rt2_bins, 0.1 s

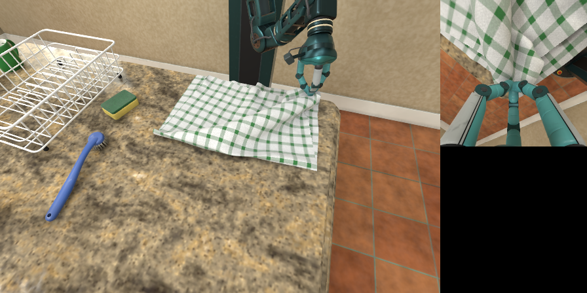R 379 294 50, 12 12 -99, -96 -24 -14, 0, tips 0 -8 152, 2 1 150, -9 5 151. Camera 988 247 498, -57 -24 -79, -34 94 -4

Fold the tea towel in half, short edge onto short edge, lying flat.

0 128 128 123 122 135 129 194 128 128 128 128 128 128 128 128 128
